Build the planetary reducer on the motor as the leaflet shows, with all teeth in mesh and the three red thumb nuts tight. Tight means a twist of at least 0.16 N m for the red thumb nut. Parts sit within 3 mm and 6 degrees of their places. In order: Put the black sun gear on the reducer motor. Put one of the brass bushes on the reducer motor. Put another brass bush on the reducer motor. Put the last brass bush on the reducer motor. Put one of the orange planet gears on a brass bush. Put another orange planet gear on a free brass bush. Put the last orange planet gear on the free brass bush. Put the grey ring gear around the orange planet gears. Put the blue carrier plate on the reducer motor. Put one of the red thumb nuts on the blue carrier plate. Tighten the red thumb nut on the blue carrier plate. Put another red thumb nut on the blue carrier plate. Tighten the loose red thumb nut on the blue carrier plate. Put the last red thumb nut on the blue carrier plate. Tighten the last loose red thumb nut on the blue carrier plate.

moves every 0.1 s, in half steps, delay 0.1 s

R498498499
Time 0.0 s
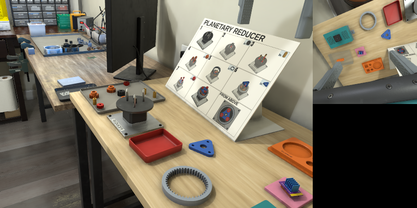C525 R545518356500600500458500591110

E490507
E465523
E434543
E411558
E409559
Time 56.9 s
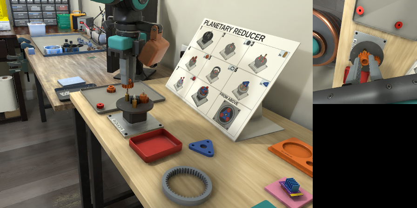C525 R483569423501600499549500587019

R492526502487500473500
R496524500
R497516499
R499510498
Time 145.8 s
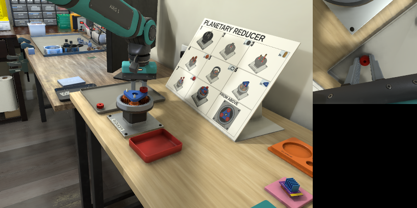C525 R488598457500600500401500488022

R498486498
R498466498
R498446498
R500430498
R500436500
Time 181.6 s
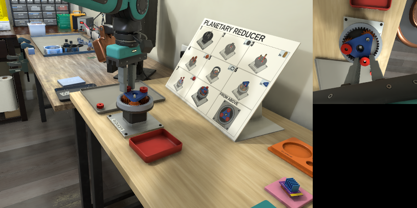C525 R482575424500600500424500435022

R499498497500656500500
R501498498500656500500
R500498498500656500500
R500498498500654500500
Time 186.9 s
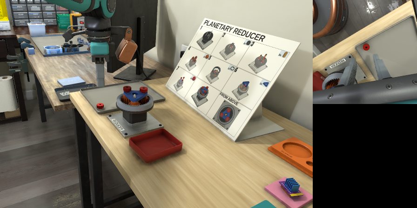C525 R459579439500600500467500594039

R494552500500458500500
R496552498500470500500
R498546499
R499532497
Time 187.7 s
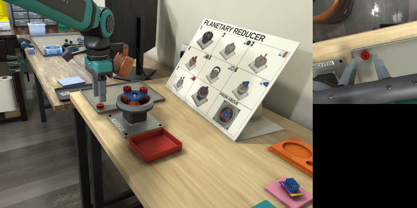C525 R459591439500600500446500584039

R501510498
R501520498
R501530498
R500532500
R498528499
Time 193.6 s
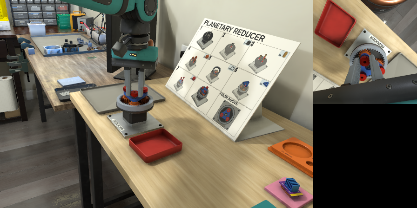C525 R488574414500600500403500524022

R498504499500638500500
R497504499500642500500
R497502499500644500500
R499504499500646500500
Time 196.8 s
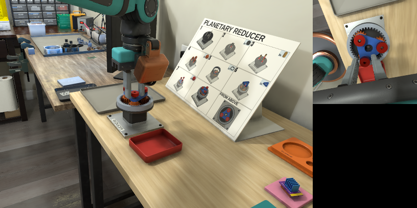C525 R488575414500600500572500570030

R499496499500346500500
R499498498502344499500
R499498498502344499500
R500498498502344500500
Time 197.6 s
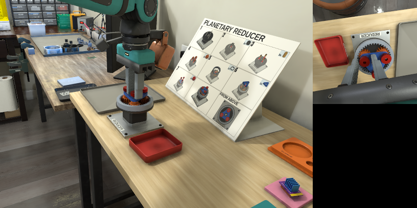C525 R488575414500600500424500565030

R499496498500346500500
R499498498500346500500
R499498498501344502500
R500498498500344502500
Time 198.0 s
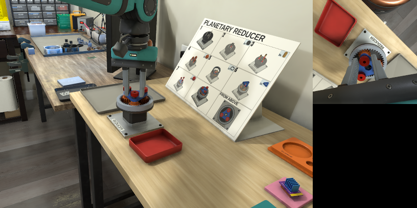C525 R488575414500600500401500488030

R500496498500344502500
R500496500500344500500
R498496499500344500500
R499498499500344500500
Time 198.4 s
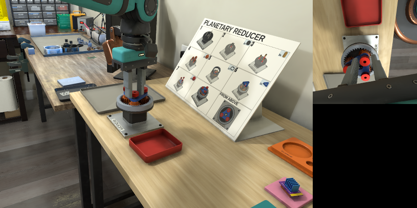C525 R488574414500600500442500418030

R499498498500346500500
R499498498500346500500
R500496498500346500500
R498496498500352500500
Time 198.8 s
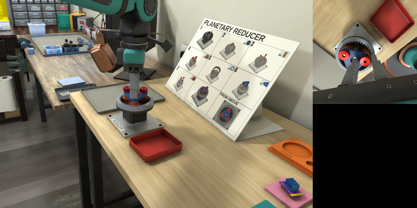C525 R488574414500600500521500402030

R498496500500390500500
R498498499
R498498499500474500500
hold
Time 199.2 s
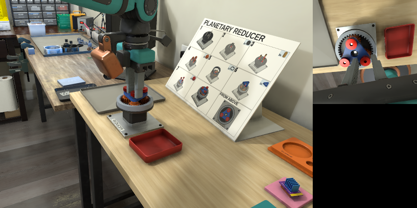C525 R488574414500600500564500423030

hold
hold
R498498499500500500470
hold
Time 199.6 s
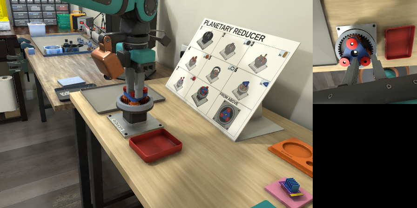C525 R488574414500600500564500423022

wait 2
R498498499500508500500
R498498499500546500500
R498498499500592500500
R498498499500630500500
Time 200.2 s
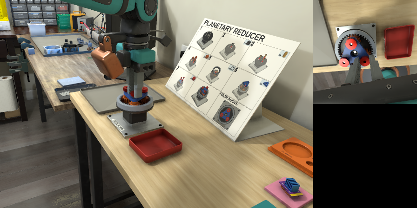C525 R488574414500600500556500417022

R497498501500646500500
R498498499500652500500
R498498500500654500500
R498498500500656500500
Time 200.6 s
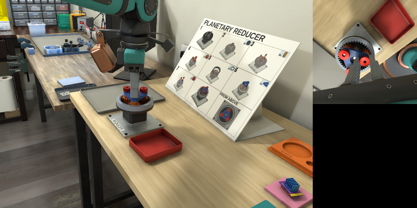C525 R488574414500600500483500401022

R498498499500656500500
R497498499500656500500
R497498500500656500500
R497498500500656500500
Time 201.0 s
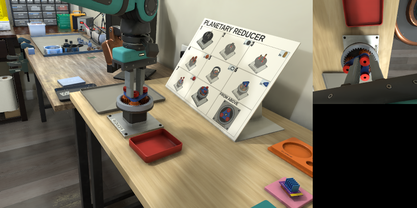C525 R488574414500600500416500446022

R498498499500656500500
R498498499500654500500
R498498500500654500500
R498498498500656500500
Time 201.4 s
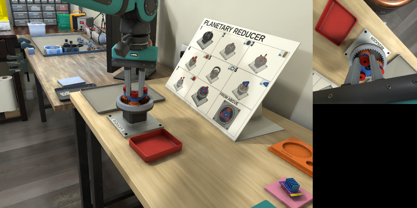C525 R488574414500600500403500526022

R497498499500656500500
R497498499500656500500
R497498500500656500500
R498498499500656500500
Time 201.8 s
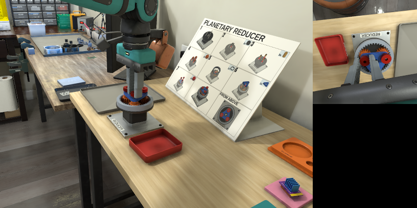C525 R488574414500600500454500589022

R498498499500656500500
R498498498500654500500
R498498498500654500500
R498498499500656500500
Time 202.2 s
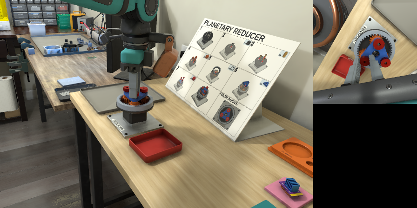C525 R488574414500600500535500594022

R497498499500656500500
R499498498500656500500
R498498499500656500500
R498498499500656500500
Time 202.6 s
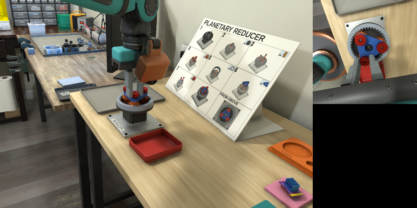C525 R488574414500600500593500537022

R498498499500648500500
R498498498500608500500
R498498498500564500500
hold
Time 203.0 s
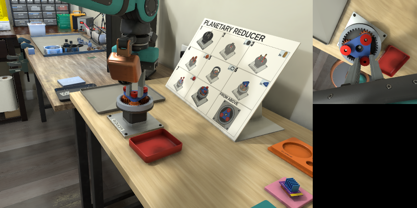C525 R488574414500600500594500466022

hold
hold
hold
R497498499500500500514
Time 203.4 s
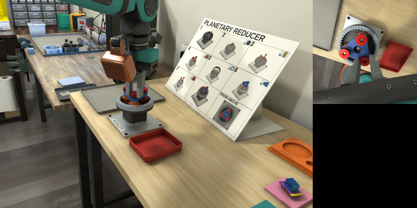C525 R488574414500600500592500460022

R497498499500500500508
hold
hold
R499498498499492498500
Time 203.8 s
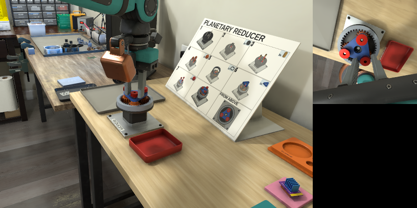C525 R488574414500600500592500460030

R499496498499454498500
R499496498500408500500
R499496498500372500500
R500498498500352500500
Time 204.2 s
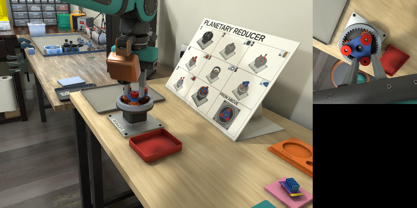C525 R488574414500600500600500495030

R498498498500346500500
R498498498500344500500
R498498499500344500500
R498498499500346500500
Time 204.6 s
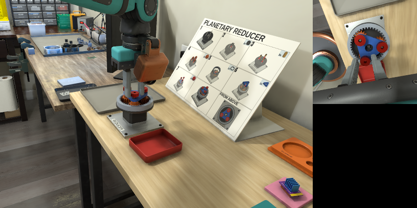C525 R488574414500600499572500570030

R499498499501346499500
R499498498502346499500
R499498498502344499500
R500498498500344500500
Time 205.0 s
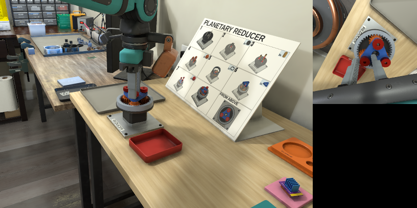C525 R488574414500600500497500600030

R500498498500344500500
R499498498500344500500
R499498497500344500500
R500498497500344500500
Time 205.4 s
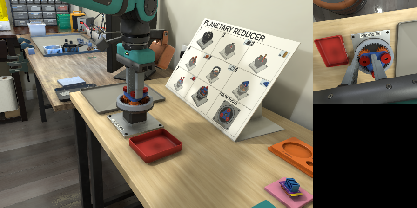C525 R488574414500600500424500565030

R499496498500346500500
R499496498501346502500
R499496498501346502500
R500498498500344502500
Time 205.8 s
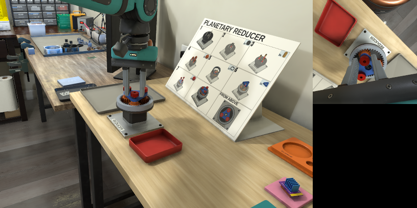C525 R488574414500600500401500488030

R500498498500344500500
R498498499500344500500
R498498499500344500500
R499498499500344500500
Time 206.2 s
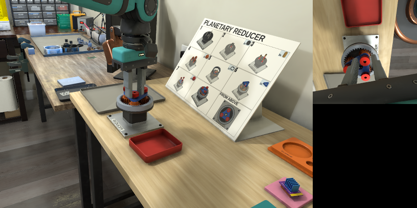C525 R488574414500600500442500418030

R499498498500344500500
R499498498500346500500
R498498498500346500500
R498498498500352500500
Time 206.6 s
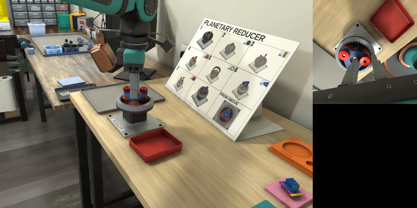C525 R488574414500600500521500402030

R498498498500390500500
hold
hold
hold
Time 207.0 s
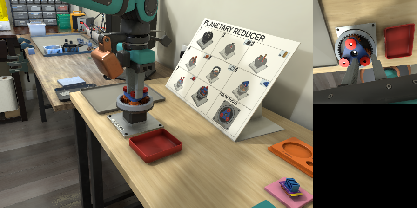C525 R488574414500600500564500423030

hold
hold
R498498499500500500470
hold
hold
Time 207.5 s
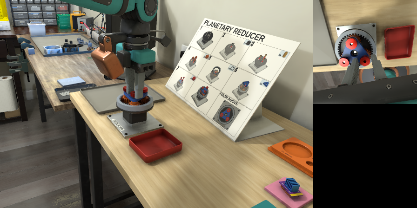C525 R488574414500600500564500423022

hold
R498498499500508500500
R498498499500546500500
R498498499500590500500
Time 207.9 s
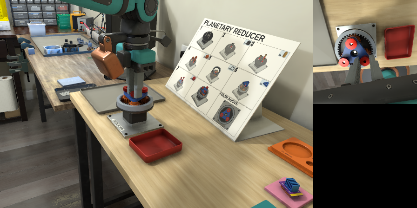C525 R488574414500600500560500420022

R498498499500628500500
R499498497500646500500
R499498497500654500500
R500498498500656500500
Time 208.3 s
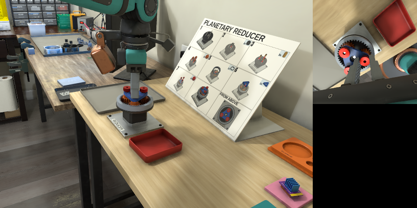C525 R488574414500600500493500400022

R500498498500656500500
R499498498500654500500
R499498498500654500500
R499498498500656500500
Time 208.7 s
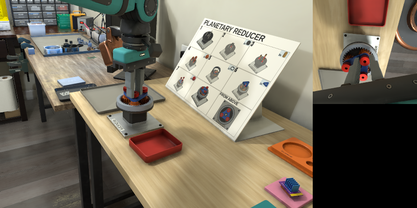C525 R488574414500600500422500437022

R498498499500656500500
R498498499500656500500
R499498498500656500500
R498498498500656500500
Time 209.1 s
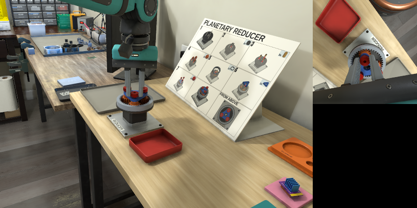C525 R488574414500600500401500516022

R498498498500656500500
R497498499500656500500
R496498498500654500500
R497498497500654500500
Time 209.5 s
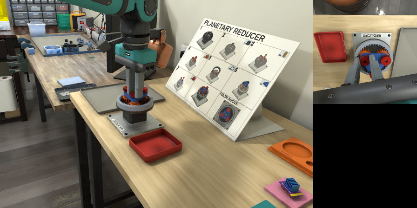C525 R488575414500600500445500584022

R497498498500654500500
R496498499500656500500
R498498500500656500500
R498498500500656500500
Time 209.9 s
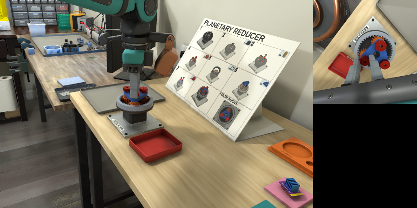C525 R488575414501600500525500597022

R498498500500656500500
R497498499500656500500
R497498500500656500500
R497498500502656501500
